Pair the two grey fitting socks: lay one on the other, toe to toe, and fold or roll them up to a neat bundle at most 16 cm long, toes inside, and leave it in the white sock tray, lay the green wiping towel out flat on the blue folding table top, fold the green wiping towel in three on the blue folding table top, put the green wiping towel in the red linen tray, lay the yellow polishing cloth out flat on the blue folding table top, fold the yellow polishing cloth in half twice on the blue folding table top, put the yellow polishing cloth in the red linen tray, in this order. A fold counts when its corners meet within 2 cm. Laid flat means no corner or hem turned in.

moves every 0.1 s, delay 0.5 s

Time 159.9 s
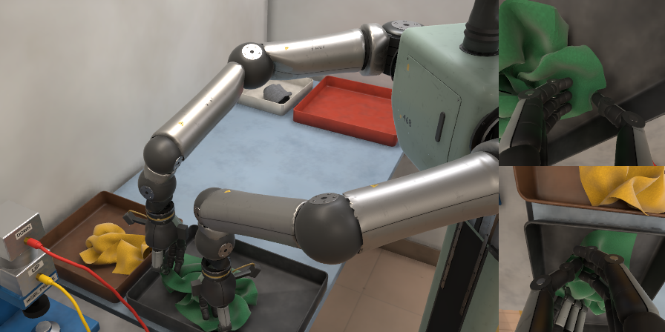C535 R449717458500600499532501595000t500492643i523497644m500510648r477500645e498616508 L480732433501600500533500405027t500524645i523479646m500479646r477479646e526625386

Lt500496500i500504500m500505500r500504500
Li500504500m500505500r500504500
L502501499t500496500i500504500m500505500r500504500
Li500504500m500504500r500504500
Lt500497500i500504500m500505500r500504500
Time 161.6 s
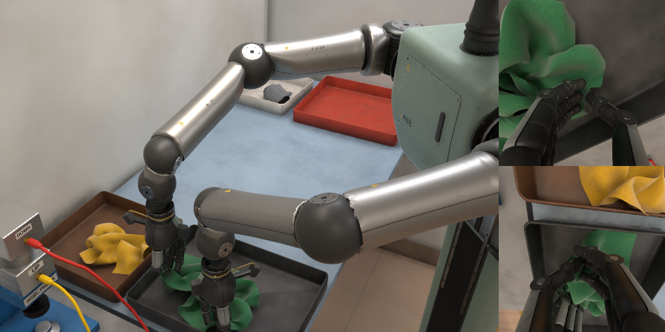C535 R449717458500600499532501595000t500492643i523497644m500510648r477500645e499616508 L480732434500600500533500405003t500515645i523499647m500494647r477496647e526625386

Lm500505498
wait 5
L502501499
hold
L501500499
hold
L501499500
hold
L501498500
L502497500t500493497m500506498
L502495500
L502494500
L501493500
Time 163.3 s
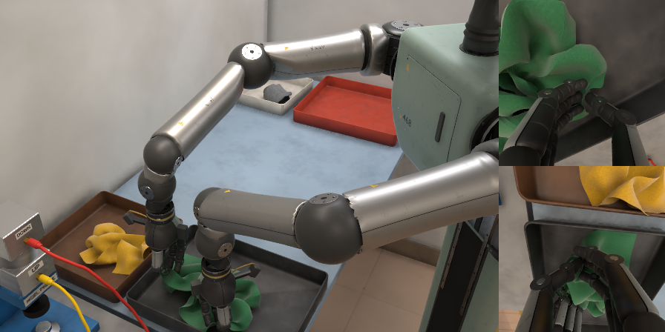C535 R449718458500600499532501595000t500492643i523497644m500510648r477500645e498616508 L480731433501600500533500405002t500514645i523499646m500494647r477497646e526625386

L501493500
L501494500
L502494500
L501494500
L501495500
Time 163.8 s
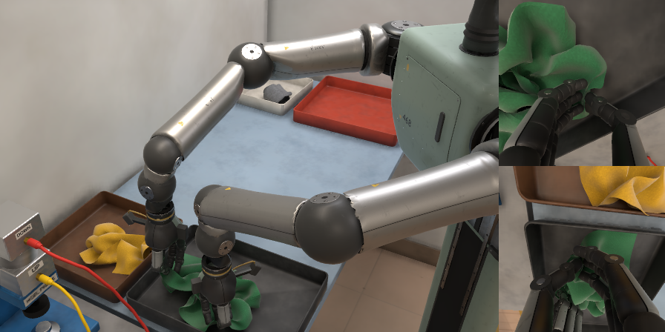C535 R449717458500600499532501595000t500492643i523497644m500510648r477500645e498616508 L481729433501600500533500405002t500513644i523499646m500494647r477498646e526624385

L501497500
hold
hold
R503495502500502500500 L502494501500503500500
R505490504500505500500 L504488501500508500500
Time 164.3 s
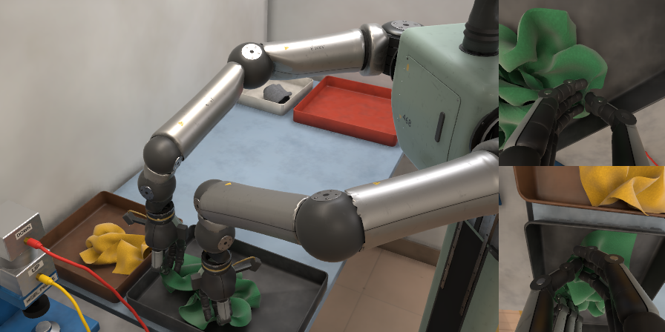C535 R449717458500600499532501595000t500492643i523497644m500510648r477500645e498616508 L481727433501600500533500406002t500513644i523499646m500494647r477498646e526622385

R508485506500508500500 L505482501500513500500
R510483506500511500500 L507478501500516500500
R510482506500512500500 L507475501500517500500
R509481505500512500500 L506475500500517500500
R509481506500512500500e499488510 L505475500500517500500
R509481505500511500500e500484508 L506475499499517500500
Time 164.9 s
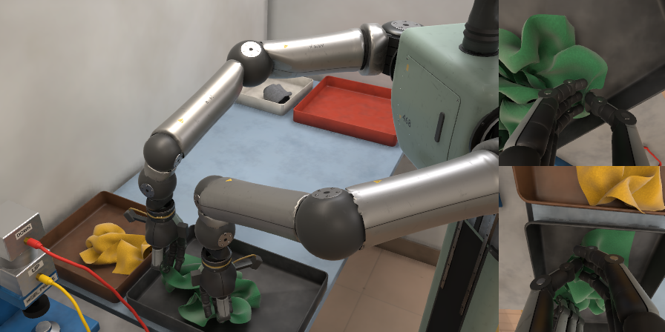C535 R450715459499600499537501593000t500492643i523497644m500510648r477500645e498614512 L481723433501600500525500403002t500513644i523499646m500494647r477498646e526619383

R509480506500511500500e501482506 L506475499499517500500
R510480506500511500500e502483508 L505476499499517500500e502480500
R510477505499509501500 L504474499499515501500e503473502
R511476505498508502500 L505472498498513502500e504469503
R511475505498508503500e503482516 L506472497497512503500
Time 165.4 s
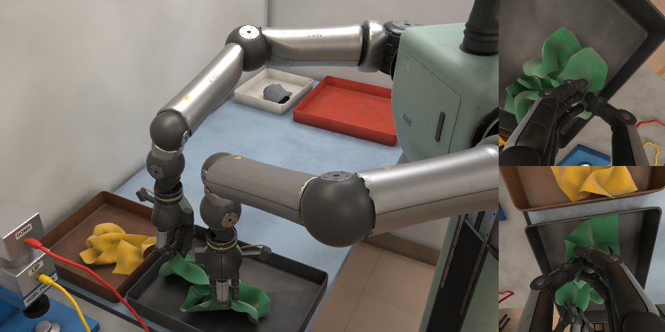C535 R455705462499600499556502583000t500492643i523497644m500510648r477500645e497607520 L484710433500600500493500400002t500513644i523499646m500493647r477498646e527609380

R511475505498507504500e505478514 L506473497497513503500
R511475505498507503500 L506474497497513503500i500503499
R511475506498507503500 L506473497497512503500
R511475506498507503500e506482513 L506472497497512502500e508478500
R511474505498507503500e508477510 L505472496497513502500e510472502
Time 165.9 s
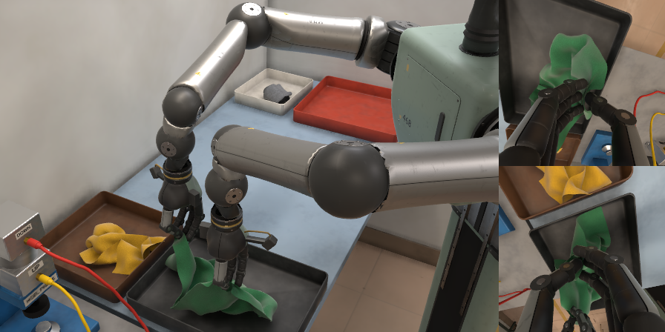C535 R459693465496600497570505571000t500492643i523497644m500510648r477500645e498597528 L486696432498600497465497406002t500513644i523499646m500493647r477498646e530594380

R511474505498508503500 L505472496497513503500e512470503
R511475505498508503500 L505472495497512503500
R511475504498507503500e509482509 L504473496497512503500
R511475504498507503500e511476507 L504473495497513503500
R512475503498507503500 L505473495497513503500
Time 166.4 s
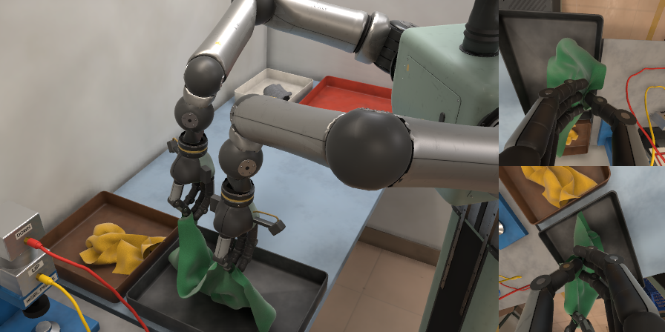C535 R465679468488599494579513559000t500492643i523497644m500510648r477500645e502586537 L489680430490599493442489419002t500513644i523500646m500493647r477499645e535582378

R513474503498507503500 L506473495497512503500
R512474503498507503500e511482506 L506474495497512503500
R510474504498507503500e515477504 L505474495497512503500
R510474504498507503500 L504473494497512503500
R511474503498507503500 L505473493496513503500e517485495
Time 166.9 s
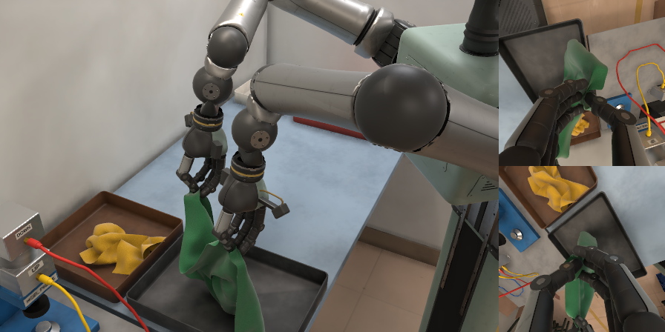C535 R470667470481598493585520548000t500492643i523497644m500510648r477500645e507576543 L490667427483598491427481434002t500513644i523500646m500493648r477499645e542570376

R510475503498508504500e513482503 L505473493497513503500
R510475503499508504500e517477501 L504473492497512502500
R511474502499507503500 L504474492497512502500
R510475501498507503500 L504475492497512503500
R508480500498505502500e511487501 L502480493498510503500
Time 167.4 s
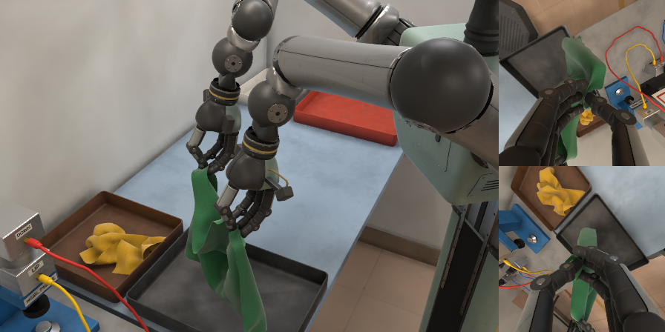C535 R476651472474596492590528534000t500492643i523497644m500510648r477500645e514567548 L492651423474596490414472457002t500513644i523500646m500493648r477499645e551562372

R505485500499504502500 L501486495498507502500
R503492500 L501493498
hold
hold
hold
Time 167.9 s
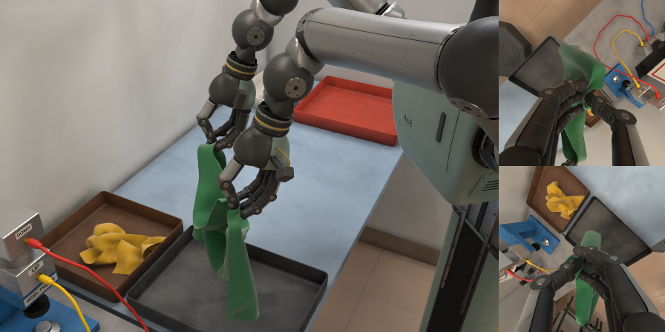C535 R480639473467594492592534522000t500492643i523497644m500510648r477500645e522557549 L494639419468594492409467477002t500513644i523500646m500493648r477499645e560556367

hold
hold
L502499500
R501499499 L502499500
hold
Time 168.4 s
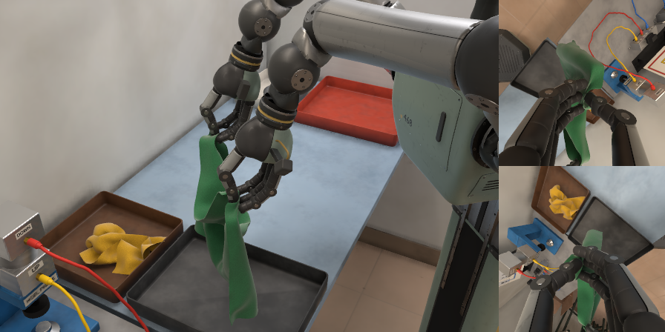C535 R481637473466594493592535519000t500492643i523497644m500510648r477500645e524556549 L493637418467594492408466481002t500513644i523500646m500493648r477499645e561555367

hold
hold
hold
hold
hold
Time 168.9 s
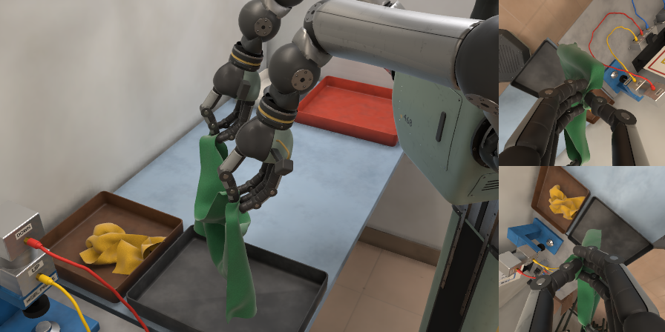C535 R481637473466594493592535519000t500492643i523497644m500510648r477500645e524556548 L494637418467594492408466481002t500513644i523500646m500493648r477499645e561555367

hold
hold
hold
hold
hold
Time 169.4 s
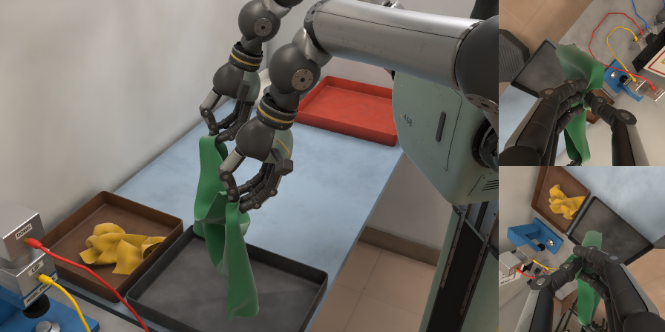C535 R481637473466594493592535519000t500492643i523497644m500510648r477500645e524556548 L494637418467594492408466481002t500513644i523500646m500493648r477499645e561555367

hold
hold
hold
hold
hold
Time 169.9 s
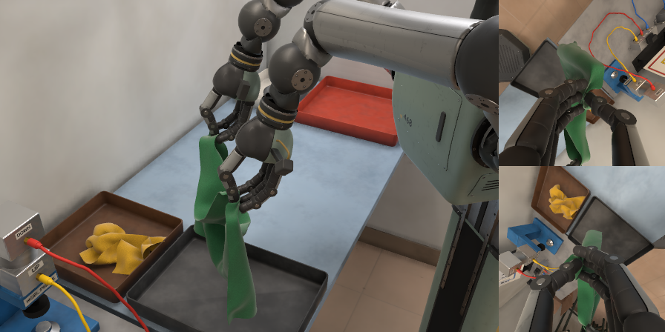C535 R481637473466594493592535519000t500492643i523497644m500510648r477500645e524556548 L494637418467594492408466481002t500513644i523500646m500493648r477499645e561555367

hold
hold
hold
hold
hold
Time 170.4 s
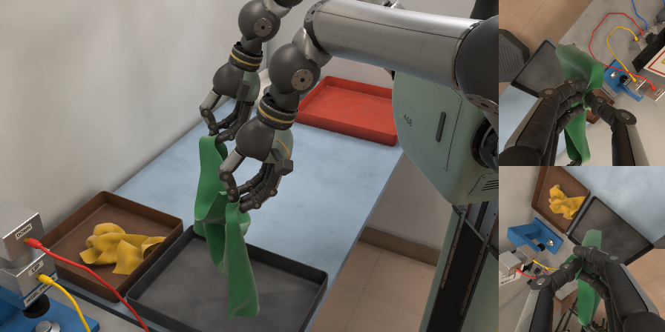C535 R481637473466594493592535519000t500492643i523497644m500510648r477500645e524556548 L494637418467594492408466481002t500513644i523500646m500493648r477499645e561555367

hold
R502498503500501500500 L503498498500499500500e503497501
R503498507500502499500 L506498496501497499500e507494502
R506498510500503499500e506496506 L509498493501495499500e509492502
R507497513500503498500 L511497491500493499500
R507496513500504498500e509494507 L512497491501492498500
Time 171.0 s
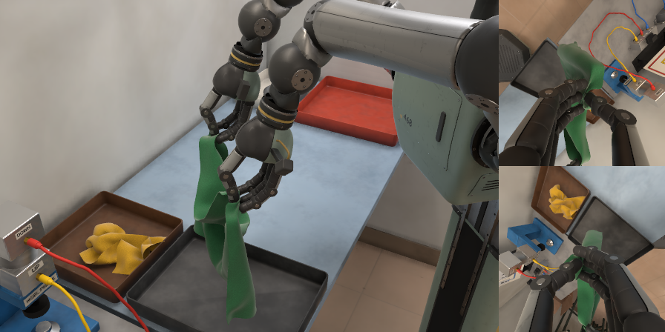C535 R481637473466594493592535519000t500492643i523497644m500510648r477500645e524556548 L494637418467594492408466481002t500513644i523500646m500493648r477499645e561555367

R506497513500504498500 L512497491501492498500
R505497512501504498500e506496506 L511497490501493498500
R505497513501504498500 L510497490501493498500e509495500
R506497512500504498500 L510498489500492498500e512491503
R508496513500504498500 L511497490500492498500
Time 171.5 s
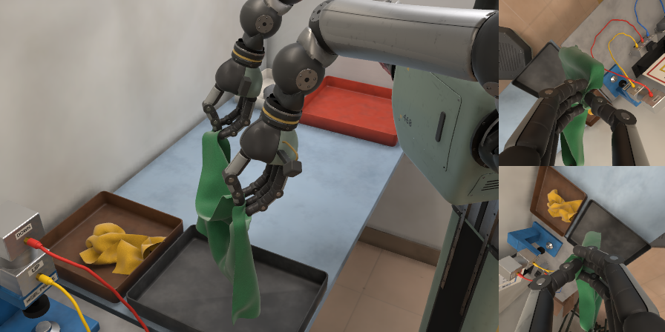C535 R483636478468594494593533515000t500492643i523497644m500510648r477500645e527554552 L497636415469595490410467472002t500513644i523500646m500493648r477499645e566552366

R508497513501504498500 L511497491501493498500
R506498512501504498500 L510497490501493498500
R505499510500503498500 L508498491500494499500
R504499507500502499500 L506498494500496499500
L504498498500498499500
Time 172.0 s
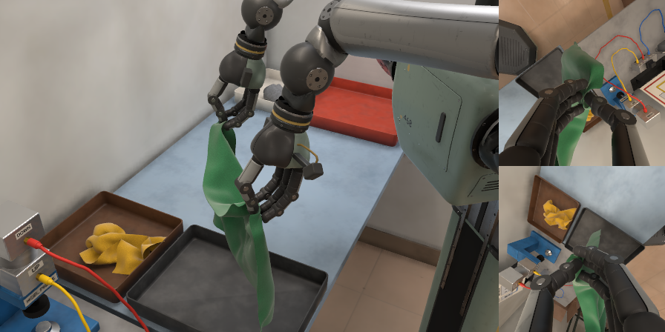C535 R486634485471596497595529507000t500492643i523497644m500510648r477500645e530553557 L503635409475596487414472458002t500513644i523500646m500493648r477499645e571550365

hold
R501499501
hold
hold
hold
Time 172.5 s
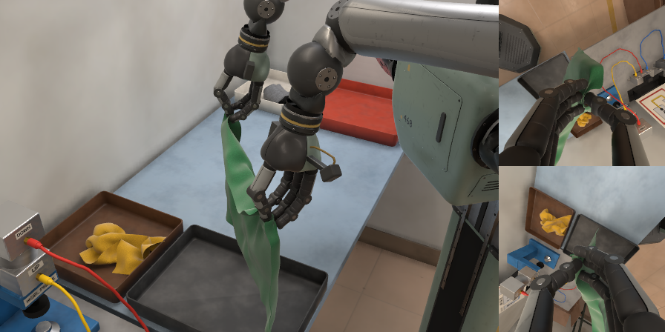C535 R488634490473596499596527503000t500492643i523497644m500510648r477500645e532554560 L507634405478597486417474450002t500513644i523500646m500493648r477499645e573550363

hold
hold
hold
hold
hold
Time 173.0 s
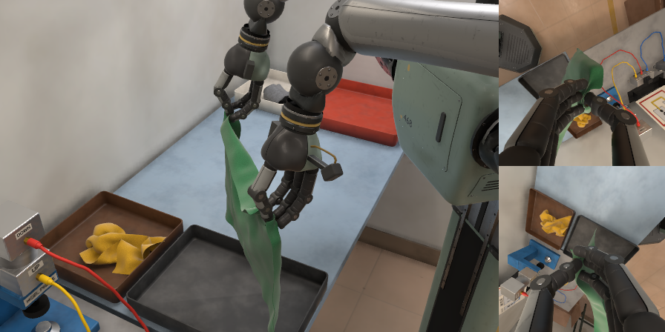C535 R488634490473596499596527503000t500492643i523497644m500510648r477500645e532554560 L507634405479597486417474450002t500513644i523500646m500493648r477499645e573550363

hold
hold
hold
hold
hold
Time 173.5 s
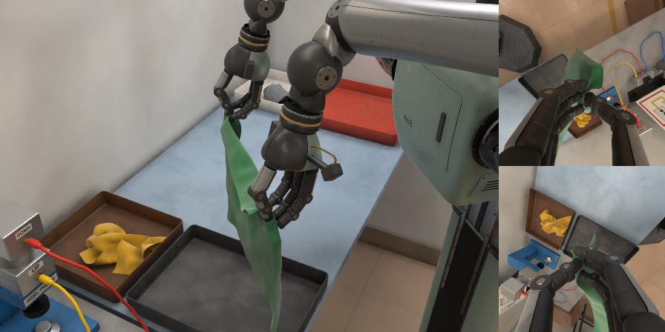C535 R488634490473596499596527503000t500492643i523497644m500510648r477500645e532554560 L507634405479597486417474450002t500513644i523500646m500493648r477499645e573550363

hold
hold
hold
hold
hold
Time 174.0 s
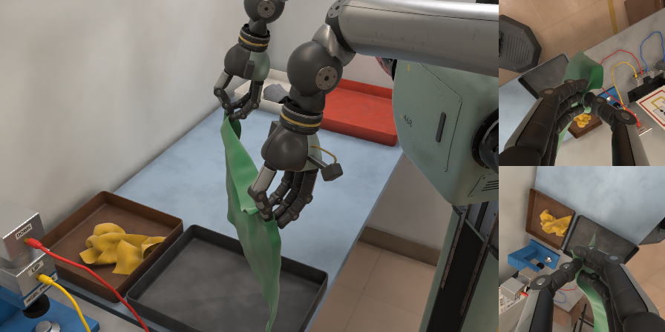C535 R488634490473596499596527503000t500492643i523497644m500510648r477500645e532554560 L507634405479597486417474450002t500513644i523500646m500493648r477499645e573550363

hold
B500498497
B499493488
B497487475
L501499504 B496481463
B495474452
B493469443
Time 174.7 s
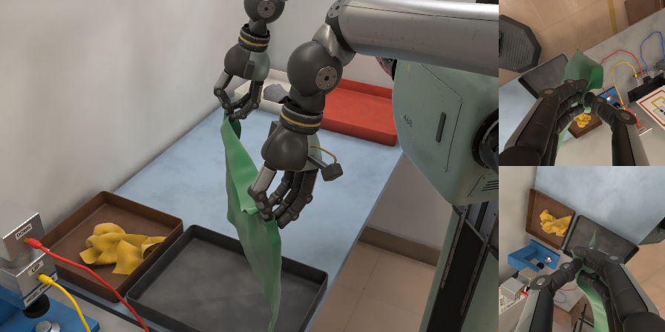C535 R488634490473596499596527503000t500492643i523497644m500510648r477500645e532554560 L507634405478597486417474450002t500513644i523500646m500493648r477499645e573550364

B492466436
B491463429
B491461426
B490459423
R502499500 B490459423
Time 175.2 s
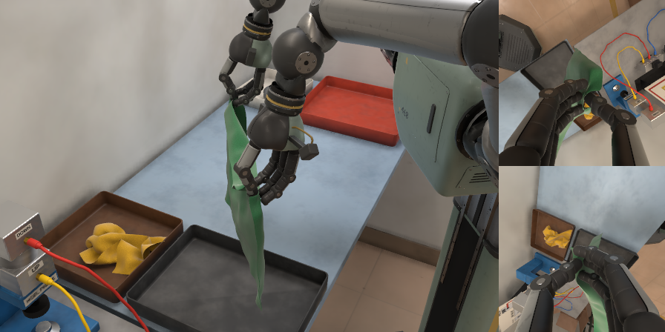C535 R491634516474596503596527491000t500492643i523497644m500510648r477500645e547554583 L499634429477597489412474461002t500513644i523500646m500493648r477499645e557550383

B490461426
B491464431
B492467436
B494471445
B495476455
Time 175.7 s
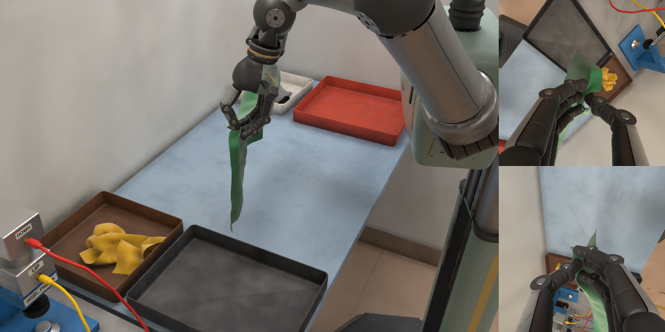C535 R510634569475596510590527465000t500492643i523497644m500510648r477500645e582554619 L494634483475597496404474486002t500513644i523500646m500493648r477499645e537550423

L499500497501500500500 B496482465
B498488477
B499494489
hold
hold
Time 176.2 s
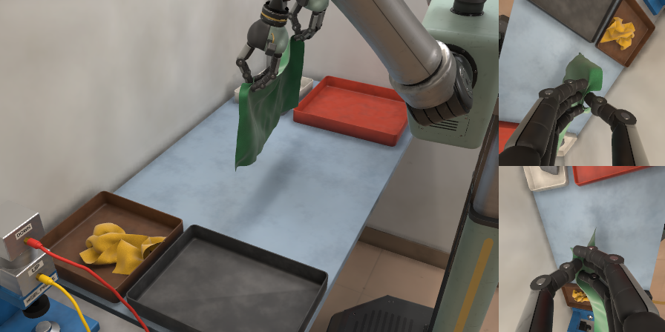C535 R540634612478596515578527443000t500492643i523497644m500510648r477500645e617554640 L503634534474597502404474511002t500512644i523500646m500493648r477499645e529550459

hold
hold
hold
hold
hold
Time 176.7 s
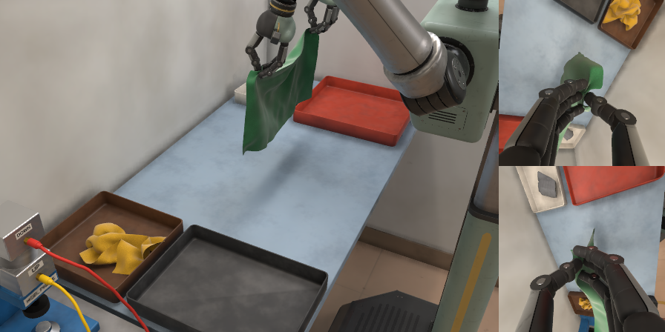C535 R546634618479596517575527440000t500492643i523497644m500510648r477500645e624554643 L505634541475597504405474515002t500512644i523500646m500493648r477499645e529551466

hold
hold
hold
hold
hold
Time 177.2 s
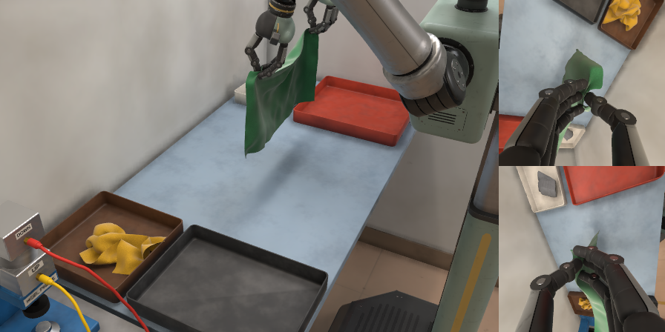C535 R546634618479596517575527440000t500492643i523497644m500510648r477500645e625554643 L505634541474597504405474515002t500512644i523500646m500493648r477499645e529551466

hold
hold
hold
hold
hold
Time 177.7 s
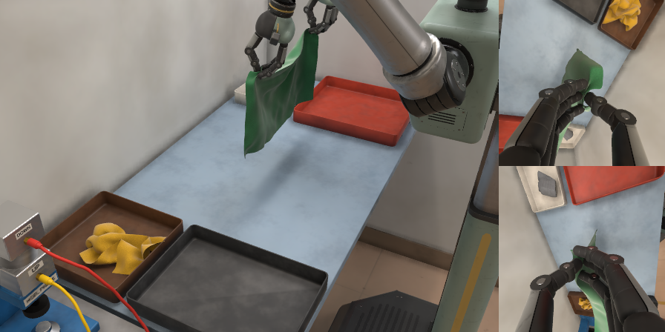C535 R546634618479596517575527440000t500492643i523497644m500510648r477500645e624554643 L505634541475597504405474515002t500512644i523500646m500493648r477499645e529551466

hold
hold
hold
hold
hold
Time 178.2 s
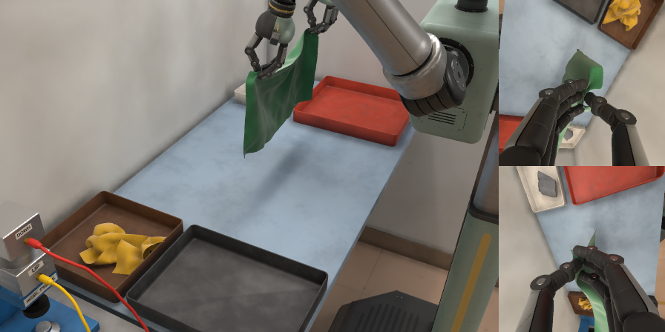C535 R546634618479596517575527440000t500492643i523497644m500510648r477500645e624554643 L505634541475597504405474515002t500512644i523500646m500493648r477499645e529551466

hold
hold
hold
R505500494499502501500 L497499497500502500500
R509500488497505502500 L491500495500505501500
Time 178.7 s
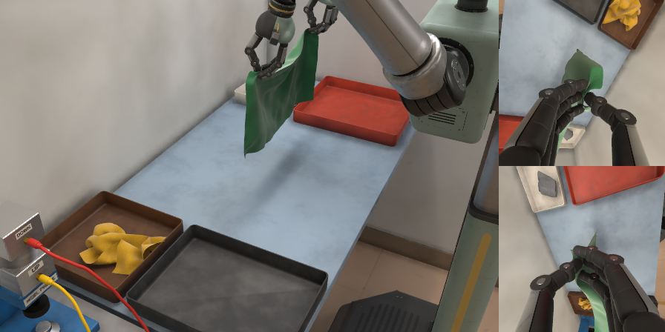C535 R546634618479596517575527440000t500492643i523497644m500510648r477500645e624554643 L505634541475597504405474515002t500512644i523500646m500493648r477499645e529551466

R514501480495508503500 L485501493500509502500
R517502474494510503500 L481502491500511502500
R517503472494511504500 L480503491500511502500
R517503472493511504500 L479504491500512502500
R516503472493511503500e504500501 L479504494501512502500
R514504471493511503500 L480504496501512502500
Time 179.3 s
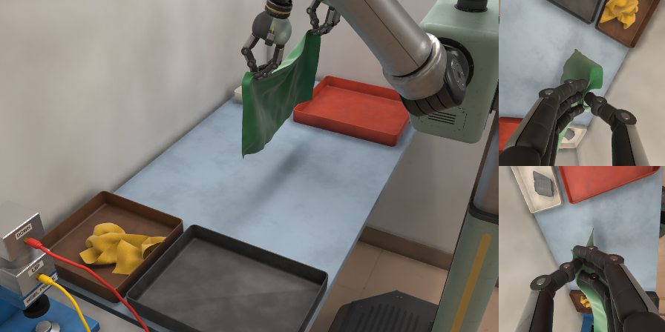C535 R549635613478596514570526434000t500492643i523497644m500510648r477500645e626554644 L501634540474596506406473522002t500512644i523500646m500493648r477499645e528552463

R512504470492512503500 L482504497500512502500
R511505470492512503500 L483505499499512503500
R510505471492512501500 L485505501498512503500
R509505471491513499500e490497495 L488505502497511503500
R507505470490513499500 L489504503497511503500
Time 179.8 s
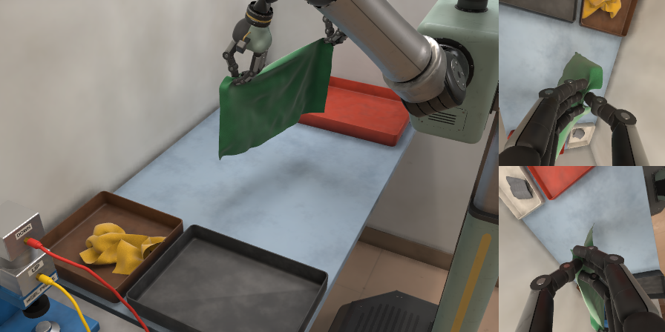C535 R557637598473596508553522418000t500492643i523497644m500510648r477500645e628554644 L489637537473595512414470542002t500512644i523500646m500493648r477499645e525557456

R507506470490513499500 L490505503497511503500e491508505
R506506470491512499500 L490506502497510503500
R505506469491512499500 L489506502497510503500
R504506469491512499500 L489506503498511503500
R502506470491512499500e483498489 L491506503498511502500
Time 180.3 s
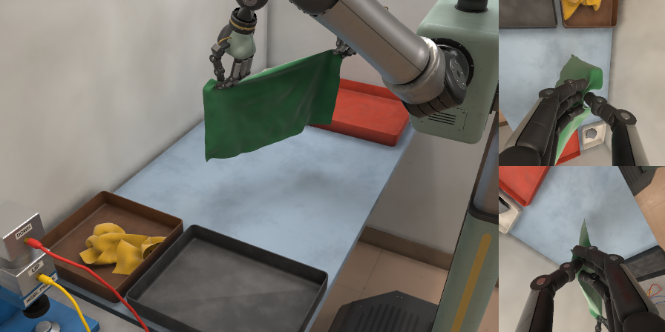C535 R562640581472596500531509405000t500492643i523497644m500510648r477500645e623553642 L481640537472595515427469561002t500512644i523500646m500493648r477499645e523559457

R501506469491512500500 L491507503497510503500
R500506470491512500500 L491507503497510503500e493507506
R499508470491512499500 L492507503497511503500e490512504
R498509470491511498500 L494507503497511503500
R497508469492510497500 L496507503497511502500
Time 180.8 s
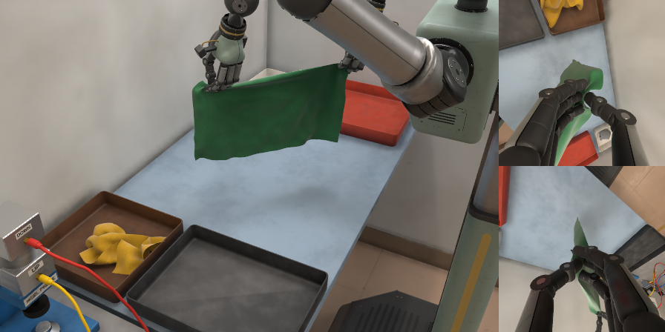C535 R563644564473596490508492401000t500492643i523497644m500510648r477500645e614552636 L474643539471594516443470576002t500512644i523500646m500493648r477499645e519562459

R497507470492509496500 L497507504497510502500
R498508471493508496500 L498508505497510502500
R498508472493508496500 L498508507497510502500e493507508
R497508472493508496500 L498508507497510502500e491512507
R496509472493507496500e479509484 L499509506497510502500
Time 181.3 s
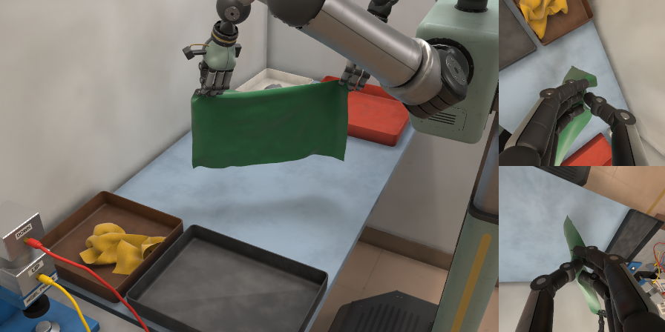C535 R561649545473594481484476404000t500492643i523497644m500510648r477500645e601552628 L469648541470594516463473589001t500512644i523502645m500493648r477499645e516566461

R495510472493507496500 L499509505497511502500
R494510472493508496500 L500509505496511502500
R494511472493508495500 L501510505496510502500
R494511473493508495500e481514486 L502510504497510502500
R493513474494508496500 L502512503497510502500
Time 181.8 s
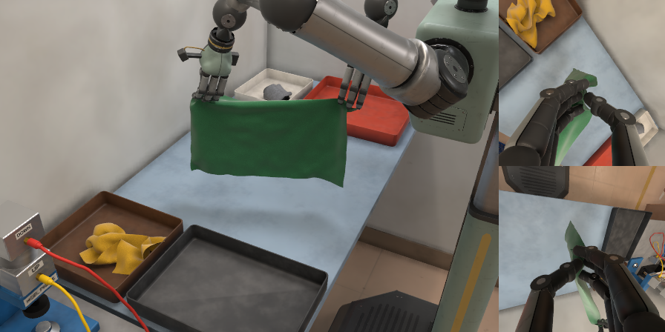C535 R559653531477594473470467411000t500492643i523497644m500510648r477500645e588556618 L467653544470594516480477595001t500512644i523502645m500493648r477499645e513569464

R491514476495507497500 L503514503497510502500r500501500
R490516476497507498500 L503516503497509502500
R491516478498506498500 L502516502498508502500
R494513483499504499500 L502513501499506501500
R496510489499503500500 L503509500499504501500e495509502
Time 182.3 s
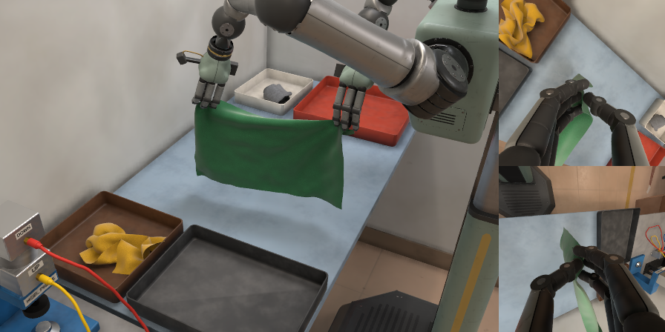C535 R554661514481592465452460422000t500492643i523497644m500510648r477499645e577563609 L467660547470594516502483599000t500510643i523502645m500493648r477499645e512571467

R499505494499502500500 L503503501499502501500
hold
hold
hold
hold
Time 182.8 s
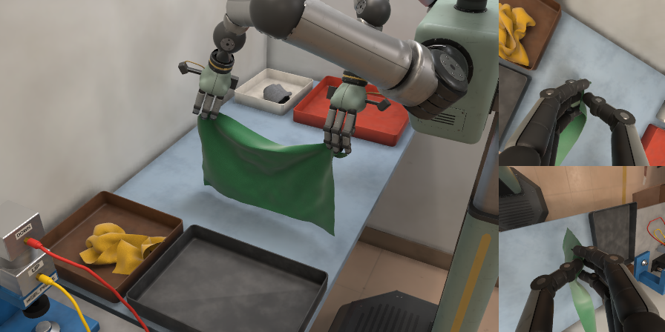C535 R549668505481591464445459427000t500492643i523497644m500510648r477499645e569570598 L467667547469594517513487598000t500510643i523502645m500493648r477500645e510574469

hold
hold
hold
hold
hold
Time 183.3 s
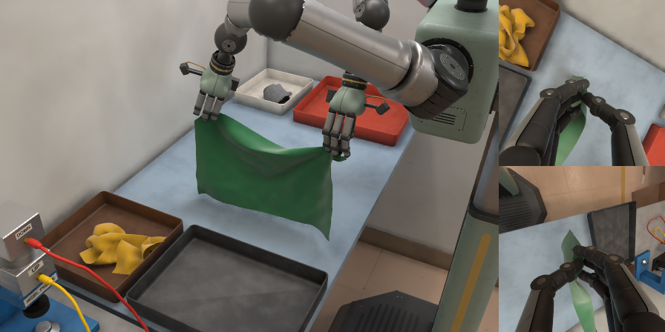C535 R549668504480591464444459428000t500493643i523497644m500510648r477499645e569570598 L467667548469594517514487598000t500510643i523502645m500493648r477500645e510575469

hold
R501499502 L502499502
hold
hold
R502500501
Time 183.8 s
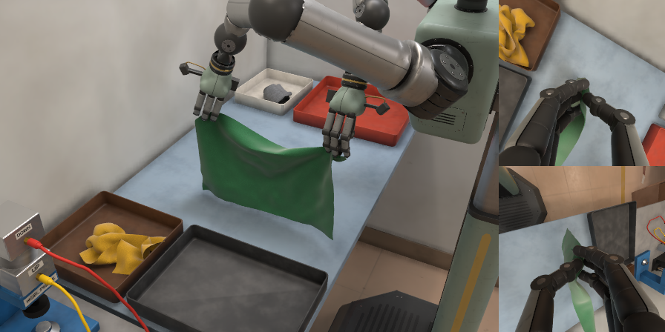C535 R549668504481591464444459428000t500493643i523497644m500510648r477499645e569570598 L467667548469594517514487598000t500510643i523502645m500493648r477500645e510575469

hold
hold
hold
hold
hold
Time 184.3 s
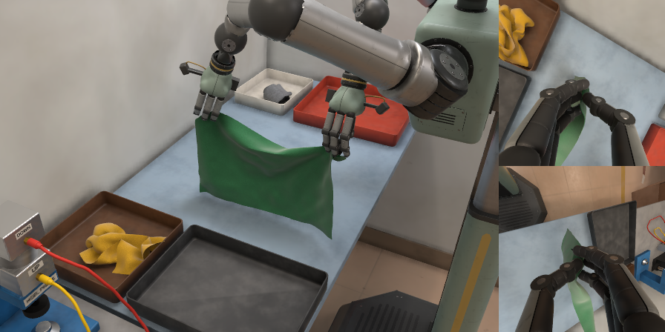C535 R549668505481591464444459428000t500493643i523497644m500510648r477499645e569570598 L467667548469594517514487598000t500510643i523502645m500493648r477500645e509575469

hold
hold
hold
hold
hold
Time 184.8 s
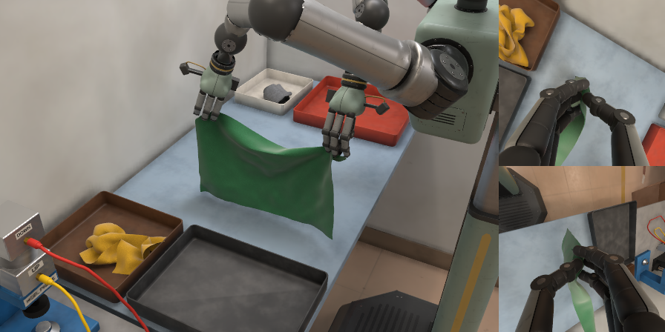C535 R549668505481591464444459428000t500493643i523497644m500510648r477499645e569570598 L467667548469594517514487598000t500510643i523502645m500493648r477500645e509575469

hold
hold
hold
R504502504e501498501 L503502504
R506505508501500500500 L506506509500500499500
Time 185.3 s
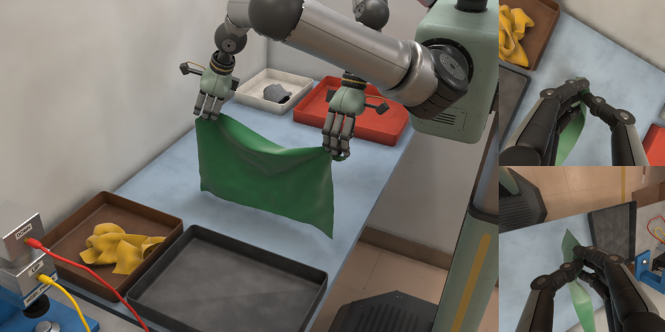C535 R549668505481591464444459428000t500493643i523497644m500510648r477499645e569570598 L467667548469594517514487598000t500510643i523502645m500493648r477500645e509575469

R507509513502500499500 L509510514500499499500
R509512517502500499500 L510513517500498499500
R510513519502500499500 L509514518500498499500
R509513518503500499500 L509514518500498499500
R509514516503500499500 L510514517500498499500
R510515514503500498500 L510514515500498498500
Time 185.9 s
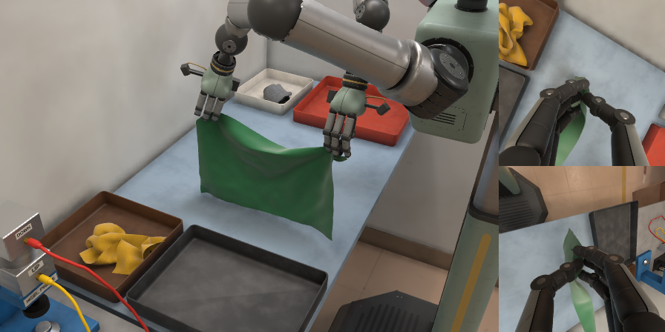C535 R550670507481591465444460427000t500493643i523497644m500510648r477499645e569570599 L469669550470594517513487598000t500510643i523502645m500493648r477500645e508576473

R510516514503500498500 L510515514499498498500
R510517514503500499500e498505501 L509517514499498498500
R509518515503500499500 L508517515500498498500
R509517514503500498500 L509516515500498498500
R508517514503500498500 L509516514500498498500
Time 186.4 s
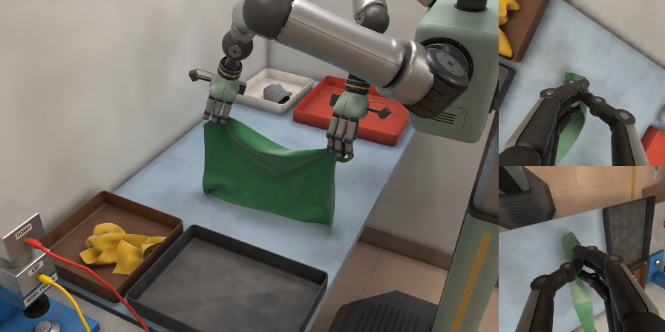C535 R555678516483594469443465425000t500492643i523497644m500510648r477499645e568573603 L473677560472595515509487599000t500510643i523502645m500493648r477500645e506580483

R508518514503500499500 L509516515500498498500
R508518513503500499500 L509516515499498498500
R508517513503500499500 L509516514499498498500
R509517514503500499500e498507502 L509516514500498498500
R509516514503500498500 L508516515500498498500
